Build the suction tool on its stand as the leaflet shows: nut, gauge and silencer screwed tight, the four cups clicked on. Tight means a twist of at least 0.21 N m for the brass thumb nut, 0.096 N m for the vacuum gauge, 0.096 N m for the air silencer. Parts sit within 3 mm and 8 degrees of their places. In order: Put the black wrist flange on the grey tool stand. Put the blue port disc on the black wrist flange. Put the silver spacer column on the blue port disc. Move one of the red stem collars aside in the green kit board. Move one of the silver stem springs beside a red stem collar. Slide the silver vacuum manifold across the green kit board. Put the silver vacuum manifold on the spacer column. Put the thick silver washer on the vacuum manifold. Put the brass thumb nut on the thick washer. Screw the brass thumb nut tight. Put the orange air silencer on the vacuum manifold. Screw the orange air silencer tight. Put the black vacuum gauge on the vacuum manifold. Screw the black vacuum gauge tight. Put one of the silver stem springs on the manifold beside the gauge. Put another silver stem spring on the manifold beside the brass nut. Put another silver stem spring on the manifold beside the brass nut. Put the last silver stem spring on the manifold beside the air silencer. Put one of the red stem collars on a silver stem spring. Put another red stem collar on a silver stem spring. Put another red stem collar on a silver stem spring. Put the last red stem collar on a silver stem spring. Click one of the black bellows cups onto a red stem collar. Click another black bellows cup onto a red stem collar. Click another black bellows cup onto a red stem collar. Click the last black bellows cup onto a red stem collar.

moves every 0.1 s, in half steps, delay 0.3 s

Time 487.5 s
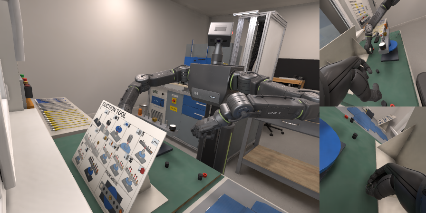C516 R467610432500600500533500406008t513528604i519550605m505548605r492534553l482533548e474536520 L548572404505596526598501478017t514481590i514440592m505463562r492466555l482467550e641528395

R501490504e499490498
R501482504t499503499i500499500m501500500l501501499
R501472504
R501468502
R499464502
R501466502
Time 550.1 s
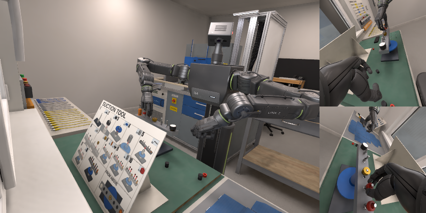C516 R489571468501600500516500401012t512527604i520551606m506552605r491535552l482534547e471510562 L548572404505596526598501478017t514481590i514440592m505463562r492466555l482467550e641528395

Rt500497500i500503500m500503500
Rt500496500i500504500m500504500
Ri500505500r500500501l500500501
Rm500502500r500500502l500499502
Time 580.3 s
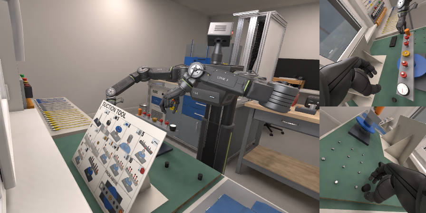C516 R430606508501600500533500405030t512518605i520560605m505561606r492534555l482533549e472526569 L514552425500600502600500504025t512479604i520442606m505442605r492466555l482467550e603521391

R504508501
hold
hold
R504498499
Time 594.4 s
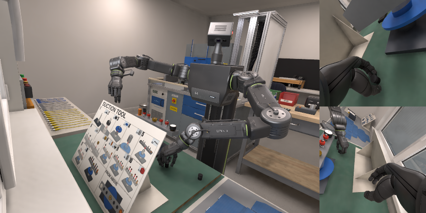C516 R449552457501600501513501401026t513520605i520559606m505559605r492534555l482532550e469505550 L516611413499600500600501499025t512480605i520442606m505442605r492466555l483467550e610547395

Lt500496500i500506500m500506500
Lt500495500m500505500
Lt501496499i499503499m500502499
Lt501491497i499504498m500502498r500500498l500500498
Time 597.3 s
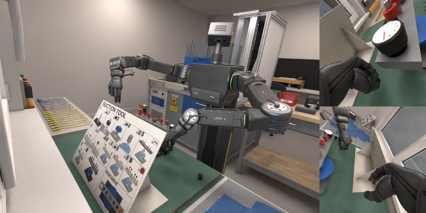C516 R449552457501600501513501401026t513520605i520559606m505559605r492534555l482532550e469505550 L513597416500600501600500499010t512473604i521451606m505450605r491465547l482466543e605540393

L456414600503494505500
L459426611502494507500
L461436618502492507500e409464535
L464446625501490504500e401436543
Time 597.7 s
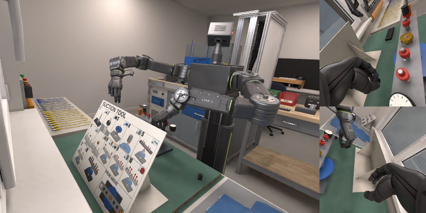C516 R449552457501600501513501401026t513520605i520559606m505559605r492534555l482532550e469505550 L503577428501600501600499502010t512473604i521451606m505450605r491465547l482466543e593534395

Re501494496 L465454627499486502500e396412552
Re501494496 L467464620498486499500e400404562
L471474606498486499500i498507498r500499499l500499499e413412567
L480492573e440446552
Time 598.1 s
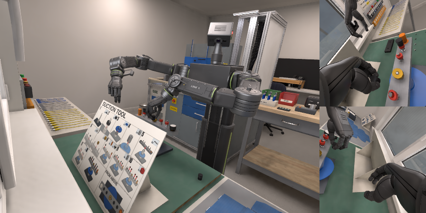C516 R449552457501600501513501401026t513520605i520559606m505559605r492534555l482532550e469505550 L496566447498600502600502507010t512473604i521451606m505450605r491465547l482466543e578528400

L489508540500494500500e466478532
hold
L501508502
hold
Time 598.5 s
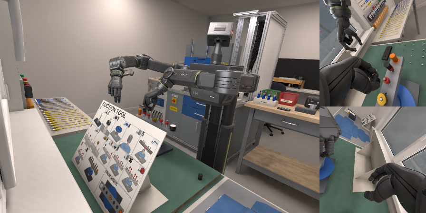C516 R449552457501600501513501401026t513520605i520559606m505559605r492534555l482532550e469504550 L491562464499600501599501514010t512473604i521451606m505450605r491465547l482465543e564514410

hold
hold
L501502502
L501506502502500501500
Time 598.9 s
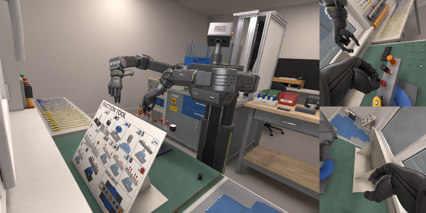C516 R449552457501600501513501401026t513520605i520559606m505559605r492534555l482532550e469505550 L490563467499600501599501516010t512473604i521451606m505451605r491464547l482465542e562513412

L503508505
L503508505
L503508503
L504510501
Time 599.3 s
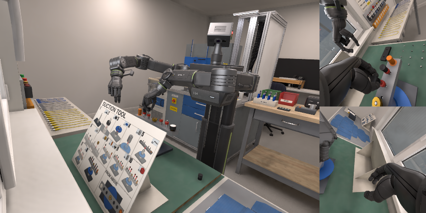C516 R449552457501600501513501401026t513520605i520559606m505559605r492534555l482532550e469505550 L489563467499600501599501515010t512473604i521451606m505451605r491464547l482465542e562513412

L504510499
L504508499
L504506499t501491498i498506498m500503499
hold
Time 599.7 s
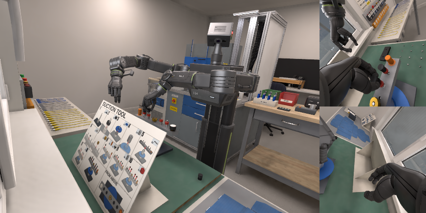C516 R449552457501600501513501401026t513520605i520559606m505559605r492534555l482532550e469505550 L489565468499600502599501515010t512473604i521451606m505451605r491464547l482465542e562515412

hold
hold
L503500497
L503498497
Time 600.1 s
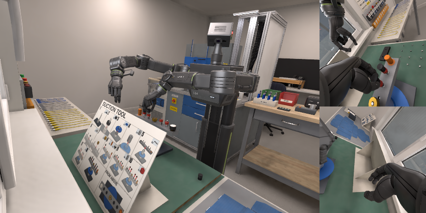C516 R449552457501600501513501401026t513520605i520559606m505559605r492534555l482532550e469505550 L489566468498600502599501515009t513473604i520451606m505451605r491464547l482465542e562515412

L504496493
L506494493
L506496493
Li499505498m500505498
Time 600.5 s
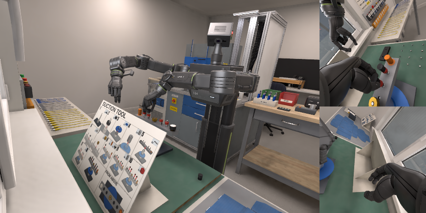C516 R449552457501600501513501401026t513520605i520559606m505559605r492534555l482532550e469505550 L489566468499600502599501515010t512473605i520451606m505451605r491464547l482465542e562515412

L504502499
L504504499
L502506499
L502508499
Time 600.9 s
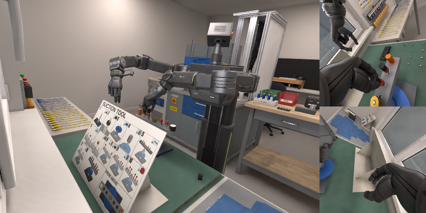C516 R449552457501600501513501401026t513520605i520559606m505559605r492534555l482532550e469505550 L490565467499600502599501515009t513472605i520452606m505451605r491464546l482464542e562515411

L502508499
hold
hold
hold
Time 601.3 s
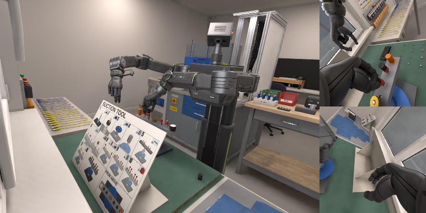C516 R449552457501600501513501401026t513520605i520559606m505559605r492534555l482532550e469505550 L490566467498600502599501515010t513473605i520451606m505451605r491464546l482465542e562515411

hold
L504502499t499487496i499508498
L502506499t500483494i498510497m500508497r500500501
L502508499t500482493i498510496m499508496
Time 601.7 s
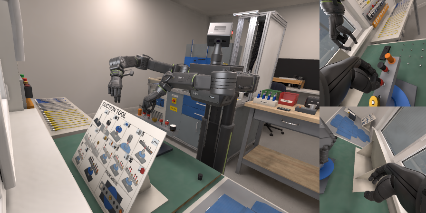C516 R449552457501600501513501401026t513520605i520559606m505559605r492534555l482532550e469505550 L490567467499600502599501515010t514473605i520451606m505451605r491464546l482465542e562516411

L502510499i498510496m499509496
L502512499
L503512497
hold
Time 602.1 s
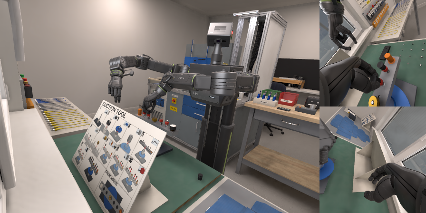C516 R449552457501600501513501401026t513520605i520559606m505559605r492534555l482532550e469505550 L490567467499600502599501515009t513473605i520451606m505451606r491464547l482465542e562516411

hold
L503506497
L503502497
hold
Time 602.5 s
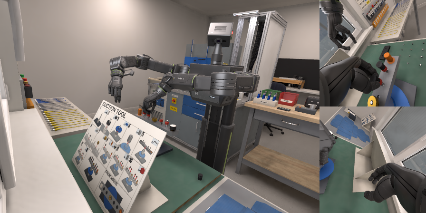C516 R449552457501600501513500401026t513520605i520559606m505559605r492534555l482532550e469505550 L490568467498600502599501515008t513472604i521452606m505451605r491464547l482465542e562517411

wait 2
L503500497t500485496i497509497m500507497r500500499
Lt499488497i497508498m500506498
L503498497t499491498i498507498m501505498
L503498497t499492498i498506498m501504498l500500501
L502498499t499493498m500503498r500500501l500501501
L502498499t499493498i498505498r500500502l500501502
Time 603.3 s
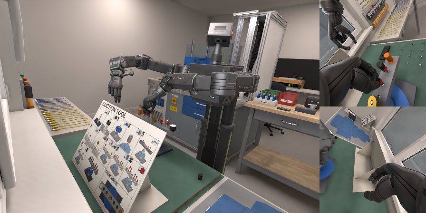C516 R449552457501600501513501401026t513520605i520559606m505559605r492534555l482532550e469505550 L490568467499600502599501515009t513473605i521451606m505451605r491464547l482465542e562516411

Lt499494498i499505498m500503499r500501503
Lm500502499l501501502
Lt499495498r500501502
Lt499495499l501501502
Lt499497500i499502500m500501500l500500501
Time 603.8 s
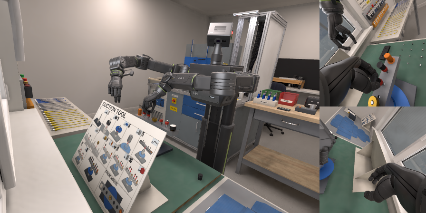C516 R449552457501600501513501401026t513520605i520559606m505559605r492534555l482532550e469505550 L490567467499600502599501515010t513474605i520451606m505451605r491465549l482466544e562516411

Lt500499500i500499500m501500500r500500499l500500499
Lt500501500m500499500
Lt500502500i500498500m500498500
Lt500502500i500498500m500497500l500499500
Lt500503500i500497500m500497500
Lt500506499i500492499m500493499r500500502l500500501
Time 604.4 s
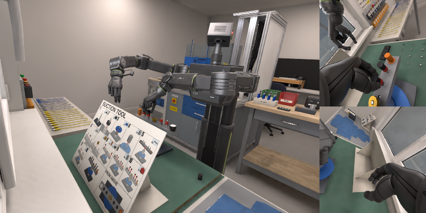C516 R449552457501600501513501401026t513520605i520559606m505559605r492534555l482532550e469505550 L490567467499600502599501516013t513475605i521450606m506450606r492465550l482466545e562516411

Lt500504499i499493499r500500503l500501503
Lt500502500m500495500r500500503
Lr500500503l500501503
Ll501501502
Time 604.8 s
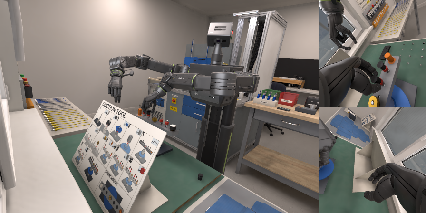C516 R449552457501600501513501401026t513520605i520559606m505559605r492534555l482532550e469505550 L489567467499600502599501516023t513479605i521444606m505445605r492465550l482466545e562516411

Lr500500502l500500501
Ll501500501
Ll500500501
Lr500501501
hold
L504496499t500502500i500498500m500498500
L505478497
L510460488i500499500
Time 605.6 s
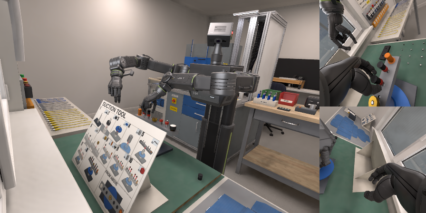C516 R449552457501600501513501401026t513520605i520559606m505559605r492534555l482532550e469505550 L489567467499600502599501515027t513480605i520441605m505441605r492466555l482467550e562516411

L525456461504504499500e538472469
L544464431507508496500
L561476405510512494500
L571484393512512493500
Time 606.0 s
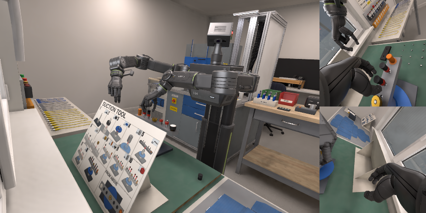C516 R449552457501600501513501401026t513520605i520559606m505559605r492534555l482532550e469505550 L490564466499600502599501515030t513482605i520439605m506439605r492466555l482467550e563515411

L580494389510510492500
L586502391507508491500
L592512399500502492500e619506454
L596518406496498493500e615500465
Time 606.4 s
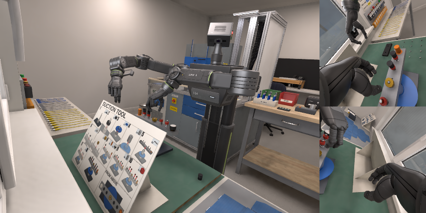C516 R449552457501600501513501401026t513520605i520559606m505559605r492534555l482532550e469505550 L498560454501600506599498510030t513482605i520439605m506439605r492466555l482467550e576513401

L599526411492492492500
L600534416490490491500
L598542417489490493500
L596554416491492495500
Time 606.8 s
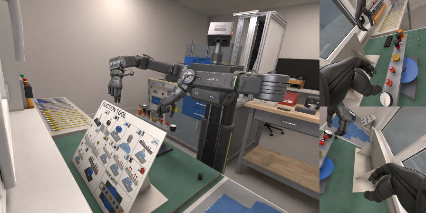C516 R449552457501600501513501401026t513520605i520559606m505559605r492534555l482532550e469504550 L512561437505600508600494508030t513482605i520439605m506439605r492466555l482467550e596514392

L590568415492494500500
L582578415495496503500e610530507
L575584417496498505500
L568588419496498507500
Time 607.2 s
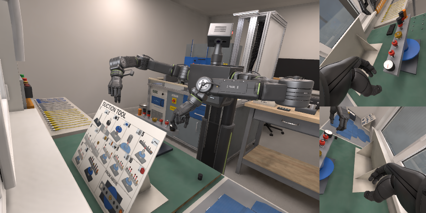C516 R449552457501600501513501401026t513520605i520559606m505559605r492534555l482532550e470505550 L527568422508600503599492513030t513482605i520439605m506439605r492466555l482467550e614517390

L565592422495498509500
L559588427497498510500
L552578440498500508500
L540564453498500506500
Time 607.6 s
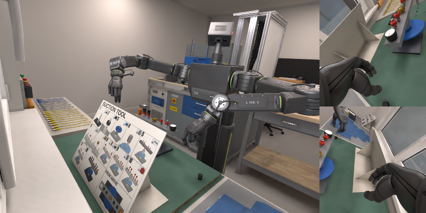C516 R449552457501600501513501401026t513520605i520559606m505559605r492534555l482532550e469504550 L540581408505600501599495515030t513482605i520439605m506439605r492466555l482467550e632522391

L524548471
L514536487
L505522497
hold
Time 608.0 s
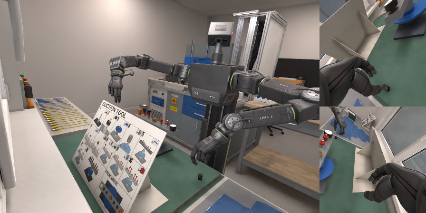C516 R449552457501600501513501401026t513520605i520559606m505559605r492534555l482532550e469504550 L548595397500600500599500516030t513482605i520439605m506439605r492466555l482467550e641525394

hold
hold
hold
hold
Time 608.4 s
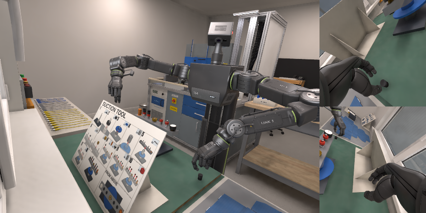C516 R449552457501600501513501401026t513520605i520559606m505559605r492534555l482532550e469504550 L550600395500600500599500516030t513482605i520439605m506439605r492466555l482467550e642527395

hold
L499498504
hold
L499498504
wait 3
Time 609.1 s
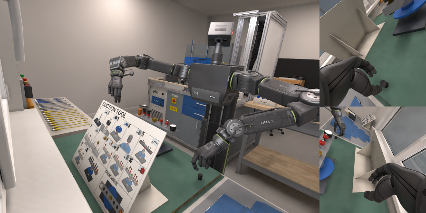C516 R449552457501600501513501401026t513520605i520559606m505559605r492534555l482532550e469504550 L549600396500600500599500516030t513482605i520439605m506439605r492466555l482467550e641527395

L504516501
L506534502
L506546502
L505546504
L505538504
L503528503
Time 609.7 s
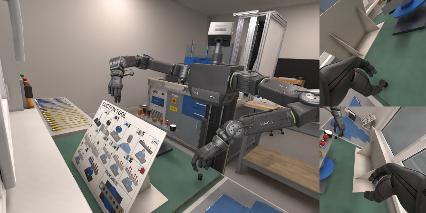C516 R449552457501600501513501401026t513520605i520559606m505559605r492534555l482532550e469504550 L549602396500600500599500516030t513482605i520439605m506439605r492466555l482467550e641528394

L504520501
L502514501
L501510502
hold
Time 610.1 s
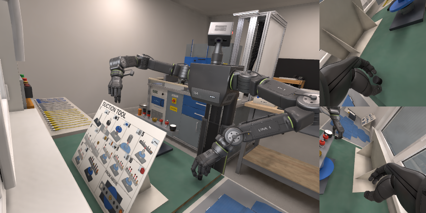C516 R449552457501600501513501401026t513520605i520559606m505559605r492534555l482532550e469504550 L550609396500600500599500516030t513482605i520439605m506439605r492466555l482467550e640530394

hold
hold
Lt500495500i500502500m500503500
L502498501t500493500i500505500m500505500
